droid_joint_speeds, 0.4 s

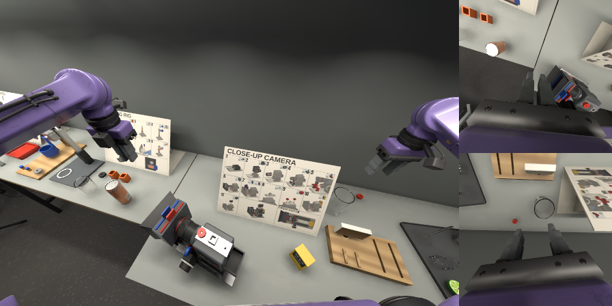R joints 149 87 46 96 -37 -132 62, 429 -517 1133, 0 1 -100, 10 100 1, 50. L joints 131 60 66 102 -27 -122 -110, 479 300 1185, 0 0 -100, -18 -98 0, 12. Torso joints 819. Base. Camera 131 -4 1537, 70 -3 -71, -4 -100 0

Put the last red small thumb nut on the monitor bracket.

[-0.49, -0.19, -0.28, -0.64, -0.48, 1.08, -1.50, 0.47, 0.00, 0.00, 0.00, 0.00, 0.00, 0.00, 0.00, 0.87, 0.000, 0.000, 0.000, 0.000]
